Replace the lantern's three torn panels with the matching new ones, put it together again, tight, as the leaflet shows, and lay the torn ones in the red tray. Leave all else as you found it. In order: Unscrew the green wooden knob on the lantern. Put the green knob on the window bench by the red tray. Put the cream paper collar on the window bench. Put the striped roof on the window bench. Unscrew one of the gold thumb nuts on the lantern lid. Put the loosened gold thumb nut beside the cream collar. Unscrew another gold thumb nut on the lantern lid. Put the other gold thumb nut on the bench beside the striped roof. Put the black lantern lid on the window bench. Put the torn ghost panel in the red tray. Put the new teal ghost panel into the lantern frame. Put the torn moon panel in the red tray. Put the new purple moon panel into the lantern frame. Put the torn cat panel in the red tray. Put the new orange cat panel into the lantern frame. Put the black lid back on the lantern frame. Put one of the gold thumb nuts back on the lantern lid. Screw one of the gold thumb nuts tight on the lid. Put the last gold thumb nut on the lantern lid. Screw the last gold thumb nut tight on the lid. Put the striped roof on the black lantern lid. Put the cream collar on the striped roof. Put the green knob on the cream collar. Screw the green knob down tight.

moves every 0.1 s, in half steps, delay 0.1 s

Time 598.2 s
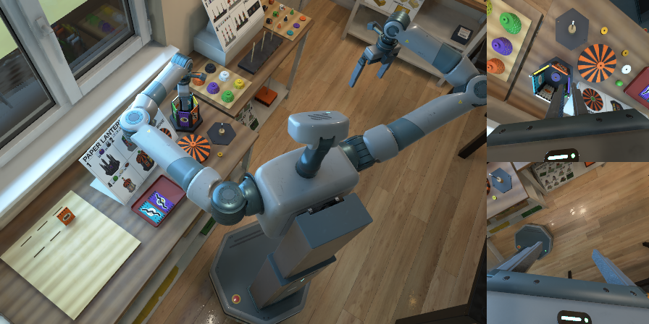C560 R646754497500600500591500542128e711705446 L464824508499600500516500401022e432755428

L519492508500450500497
L519496508500450500500
L519498508500450500500
L518500507500450500500
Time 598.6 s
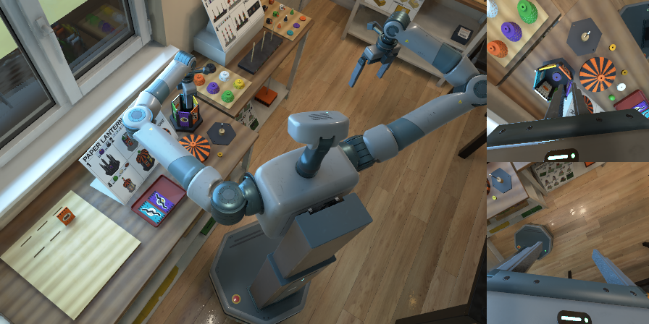C560 R646754497500600500591500542128e711705446 L467823510499600500543500410019e434755431

L518500507500450500500
L518502507500450500500
L519504508501450498500
L519508508501450498500
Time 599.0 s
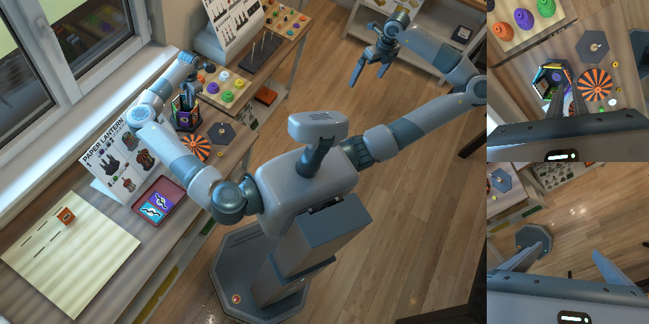C560 R646754497500600500591500542128e711705446 L470824511499600499566500425019e437755433

L516516506500456500500
L515524505500464500500
L509534502502476501500
L506536500e506514502
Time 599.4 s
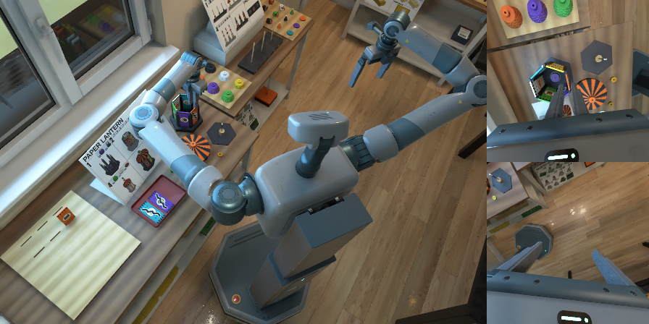C560 R646754497500600500591500542128e711705446 L473827513500600499582500443019e439757435

L501528498
L500514497
hold
hold
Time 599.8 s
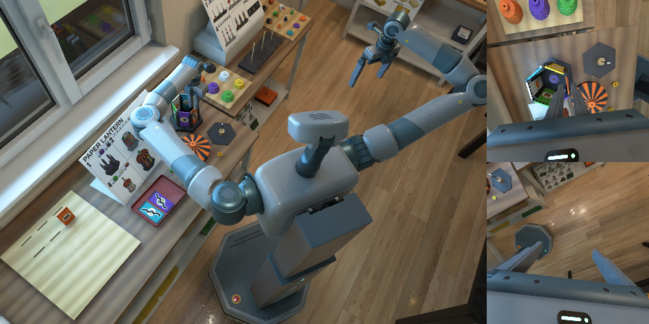C560 R646754497500600500591500542128e711705446 L473831513499600500584500446019e439759435

hold
L497522497
L497544497
L497552497
L498542499
